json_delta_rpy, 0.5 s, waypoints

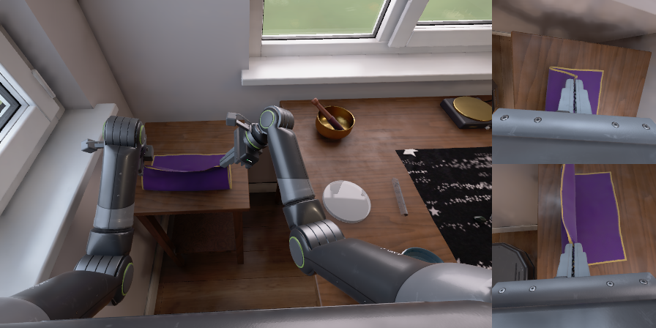R 565 40 814, 3 64 -76, 100 0 4, 1. L 567 286 813, 31 23 -92, 95 0 32, 2. Camera 130 -2 1375, 60 -3 -80, -4 -100 0

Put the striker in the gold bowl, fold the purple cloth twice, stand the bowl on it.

{"right": {"position": {"x": 66.9, "y": 0.2, "z": -49.8}, "rotation": {"roll": -11.1, "pitch": -13.3, "yaw": -0.5}, "grip": 0.00}, "left": {"position": {"x": 69.4, "y": 0.9, "z": -49.1}, "rotation": {"roll": -4.3, "pitch": 4.9, "yaw": -1.7}, "grip": 0.00}}
